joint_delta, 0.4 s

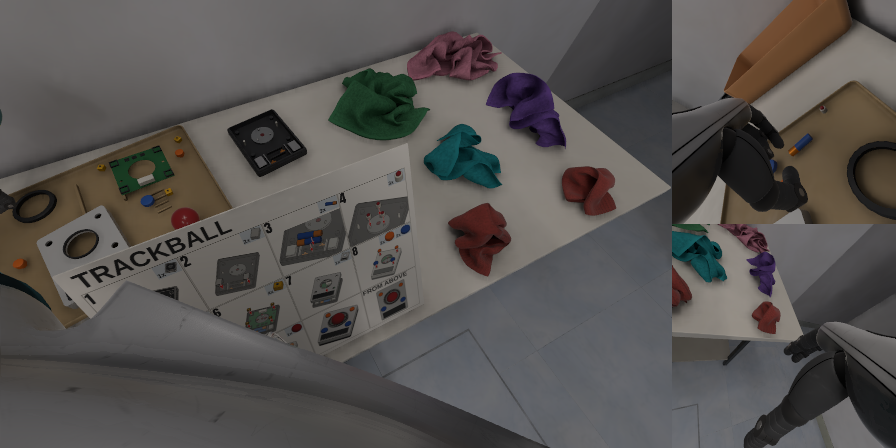R joints -7 53 27 130 54 -84 19, 391 -410 189, 0 0 -100, 100 0 0, 96, tips 15 -12 123, 21 106 124, 4 106 125. L joints 86 95 -114 80 71 -89 145, 179 704 80, -6 3 -100, 89 -45 -6, 16, tips 17 -24 106, 17 -68 108, 6 -44 74. Torso joints 329. Base. Head 20 60. Camera 123 23 567, 47 17 -87, 34 -94 0

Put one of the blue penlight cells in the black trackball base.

R501499500500499499499500 L495493344432547662502497t500498500i500502499m500500500 B500500500 E500500
